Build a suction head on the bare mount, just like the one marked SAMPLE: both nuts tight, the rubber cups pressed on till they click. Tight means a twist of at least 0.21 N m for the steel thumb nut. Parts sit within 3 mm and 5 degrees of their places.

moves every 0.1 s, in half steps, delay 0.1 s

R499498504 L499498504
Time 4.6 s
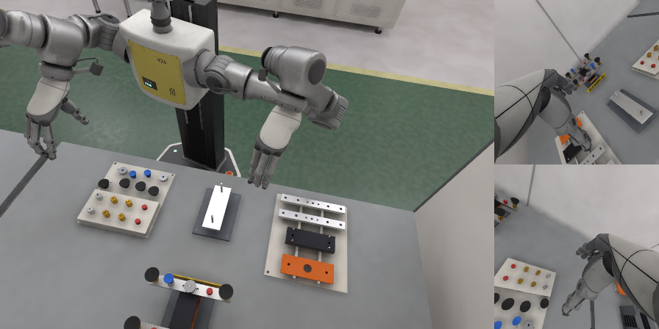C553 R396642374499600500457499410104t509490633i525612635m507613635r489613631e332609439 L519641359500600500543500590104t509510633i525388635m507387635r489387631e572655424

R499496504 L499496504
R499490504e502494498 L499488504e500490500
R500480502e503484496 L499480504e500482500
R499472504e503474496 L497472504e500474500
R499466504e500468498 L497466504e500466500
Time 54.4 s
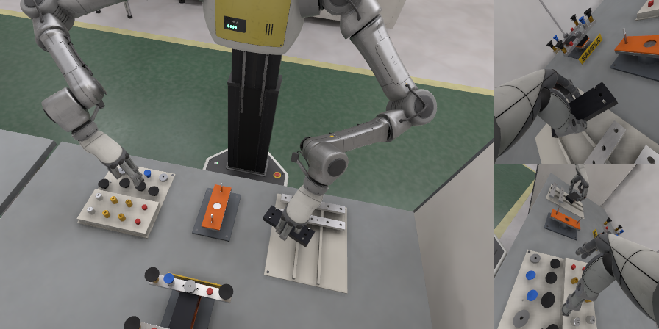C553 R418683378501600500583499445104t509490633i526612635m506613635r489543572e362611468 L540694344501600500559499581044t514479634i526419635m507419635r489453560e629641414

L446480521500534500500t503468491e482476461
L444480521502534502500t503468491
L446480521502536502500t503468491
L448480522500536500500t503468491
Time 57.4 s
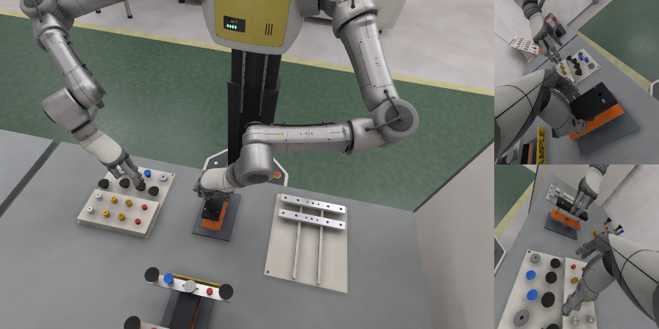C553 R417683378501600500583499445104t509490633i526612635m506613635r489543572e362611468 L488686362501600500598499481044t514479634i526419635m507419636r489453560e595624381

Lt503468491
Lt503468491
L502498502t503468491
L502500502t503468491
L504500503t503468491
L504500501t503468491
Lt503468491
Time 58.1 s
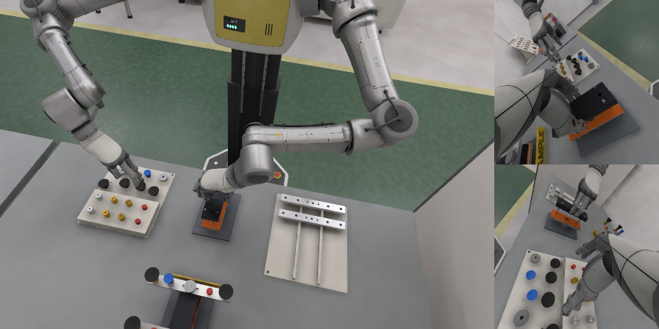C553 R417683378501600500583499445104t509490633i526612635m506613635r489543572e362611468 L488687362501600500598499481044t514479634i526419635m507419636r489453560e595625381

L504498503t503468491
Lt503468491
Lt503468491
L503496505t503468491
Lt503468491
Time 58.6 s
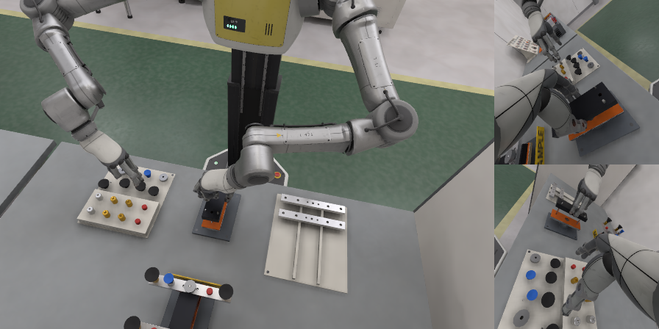C553 R417683378501600500583499445104t509490633i526612635m506613635r489543572e362611468 L488687362501600500598499481044t514479634i526419635m507419636r489453560e595625381

L501498504t503468491
L500498502t503468491
Lt503468491
Lt503468491
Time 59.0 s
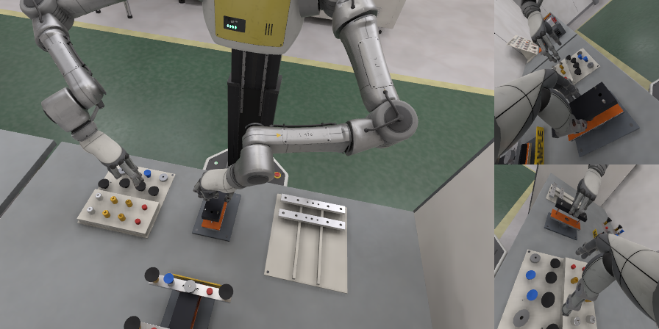C553 R417683378501600500583499445104t509490633i526612635m506613635r489543572e362611468 L488687362501600500598499481044t514479634i526419635m507419636r489453560e595625381

L504500503t503468491
L504502503t503468491
L504502503t503468491
Lt503468491
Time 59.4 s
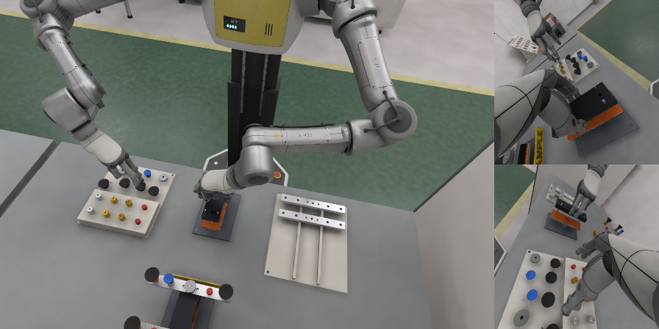C553 R417683378501600500583499445104t509490633i526612635m506613635r489543572e362611468 L488688362501600500598499481044t514479634i526419635m507419636r489453560e595626381

Lt503468491
Lt503468491
Lt503468491
L502502502t503468491
L502506500t503468491
L502506500t503468491
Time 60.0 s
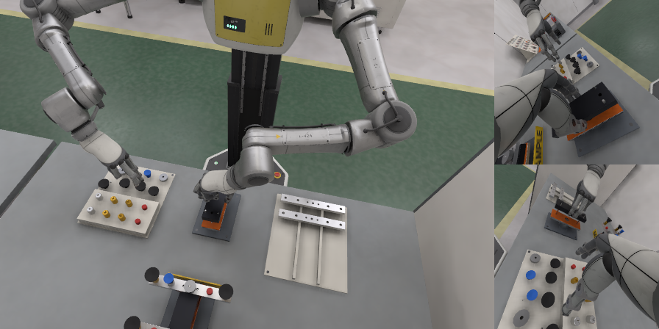C553 R417683378501600500583499445104t509490633i526612635m506613635r489543572e362611468 L488689362501600500598499481044t514479634i526419635m507419636r489453560e595626381

L502502500t503468491
Lt503468491
L504498503t503468491
Lt503468491
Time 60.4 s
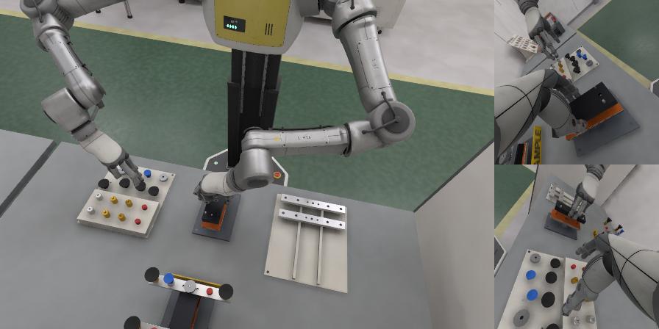C553 R417683378501600500583499445104t509490633i526612635m506613635r489543572e362611468 L488690362501600500598499481044t514479634i526419635m507419636r489453560e595627381

Lt503468491
L503496505t503468491
Lt503468491
L501498504t503468491
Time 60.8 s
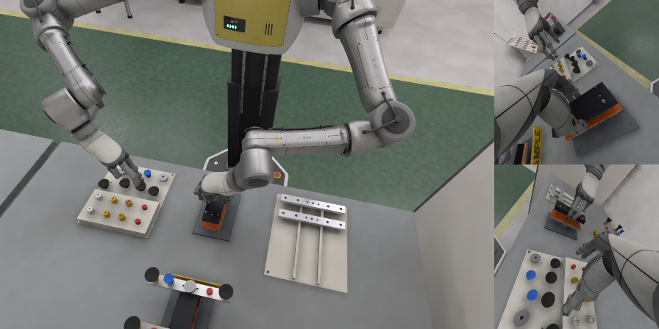C553 R417683378501600500583499445104t509490633i526612635m506613635r489543572e362611468 L488691362501600500598499481044t514479634i526419635m507419636r489453560e595627382

L499498504t503468491m499517495
Lt503468491
L500496502t503468491
L502498500t503468491m500516495
L504500501t503467491
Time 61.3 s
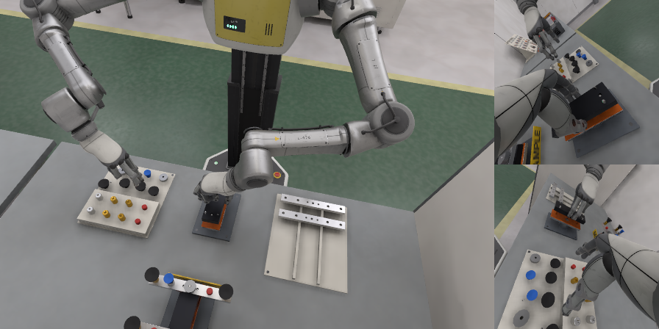C553 R418683378501600500583499445104t509490633i526612635m506613635r489543572e362611468 L488691362501600500598499481044t514480634i526420635m506419636r489453560e594627382

Lt503468491
Lt503468491
Lt503468491
Lt503468491
L502498502t503468491
L502504502t503468491
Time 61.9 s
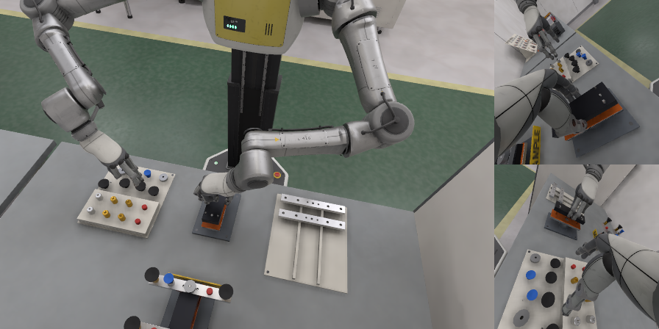C553 R417683378501600500583499445104t509490633i526612635m506613635r489543572e362611468 L488691362501600500598499481044t514479634i526420635m507419636r489453560e595627382

L502512500t503467491
L502516500t503467491
L504518503t503468491
L504518503t503467491
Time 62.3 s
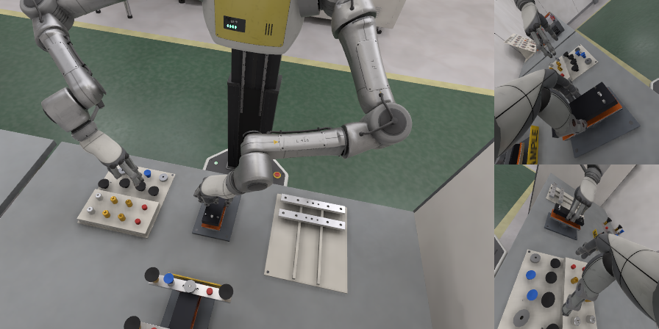C553 R417683378501600500583499445104t509490633i526612635m506613635r489543572e362611468 L488694362501600500598499481044t514480634i526420635m507419636r489453560e594629382

L504516503t503467491
Lt503467491
Lt503467491
L502498502t503467491
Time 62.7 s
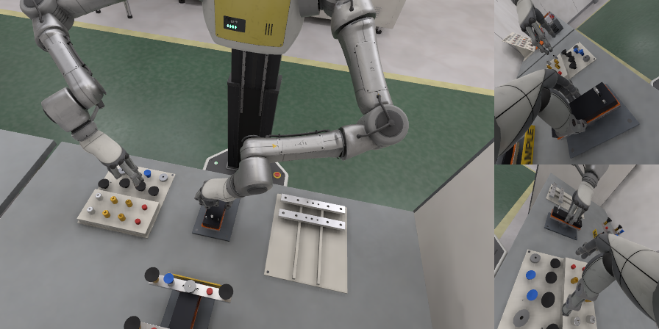C553 R417683378501600500583499445104t509490633i526612635m506613635r489543572e362611468 L488698362501600500598499481044t514480634i526420635m507419636r489453560e593630383

Lt503467491
L502500502t502475494i498512498m499512497
Lt501491499i499504500m500504499
Lt500501500i500499500m500499500
hold
Li500499500m500499500
Lt500500499i500499500m500499500
Lt500502500i500497500m500497500
Lt499506500i500494500m500494500r500501503
Lt499508500i500492500m500492500r500503507
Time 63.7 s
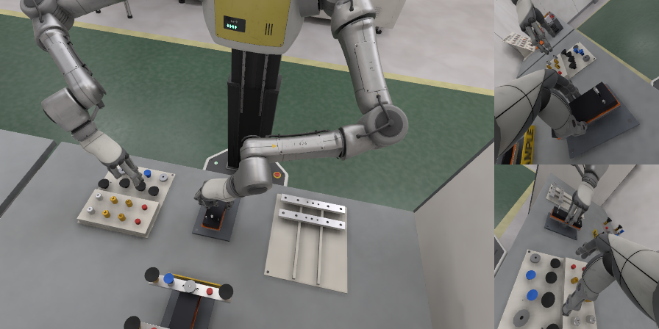C553 R418683378501600500583499445104t509490633i526612635m506613635r489543572e362611468 L488698362501600500598499481050t513483634i526417635m507417636r489453560e593631383

Lt499505500m500495500r500503507
Lt500501500i500498500r500502507
hold
L504492501r500500503
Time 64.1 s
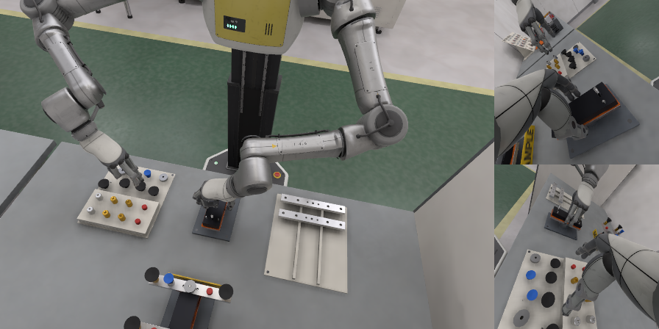C553 R417683378501600500583499445104t509490633i526612635m506613635r489543572e362611468 L488698362501600500598499481064t512489634i526409635m507410636r489456568e593631383

L504466501
L508440501500496500500
L528446501500484500500
L549468498500472500500
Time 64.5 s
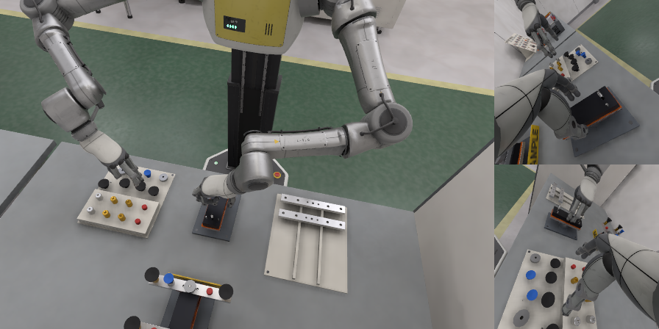C553 R417683378501600500583499445104t509490633i526612635m506613635r489543572e362611468 L489692361501600500598499482063t512489634i526410636m507410636r489456571e595628382

L563490498500466500500
L565504499500464500500
L563506496500462500500
L563506496500464500500
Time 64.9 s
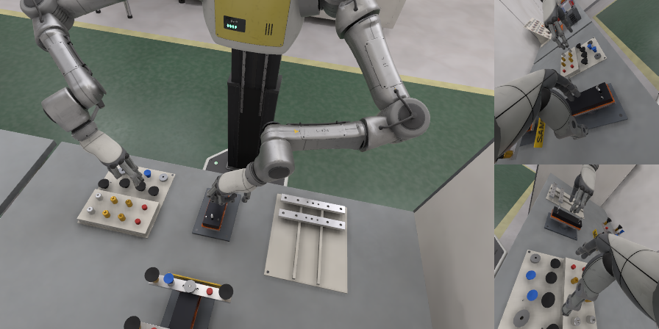C553 R418683378501600499583499445104t509490633i526612635m506613635r489543572e362611468 L500688361501600500600499506063t512489634i526410636m507410636r489456571e608629388

L563506498500464500500
L563506498500464500500
L565504499498464500500
L565502499498464500500
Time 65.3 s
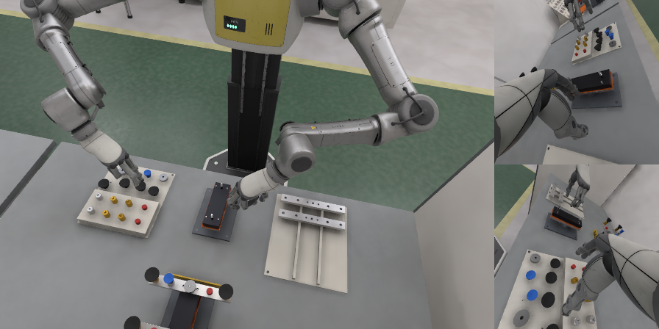C553 R418683378501600500583499445104t509490633i526612635m506613635r489543572e362611468 L514689360500600501594500534063t512489634i526410636m507410636r489456571e620633399

L565504499500464500500
L565506497500464500500
L563506496500464500500
L563506496498464498500
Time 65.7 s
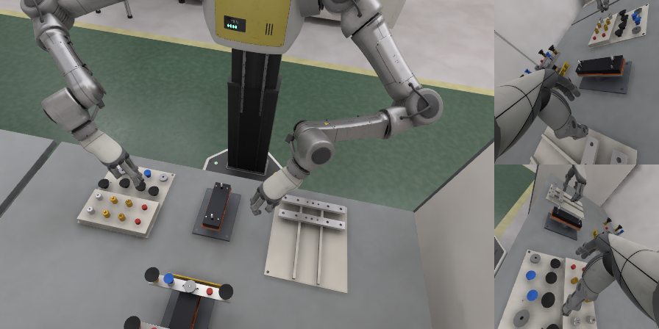C553 R418683378501600500583499445104t509490633i526612635m506613635r489543572e362611468 L528690359500600500581500559063t512489634i526410636m507410636r489456571e629637410

L561506496498464498500
L561508496500464498500
L561508498500464500500
L561508498500464500500e518508538
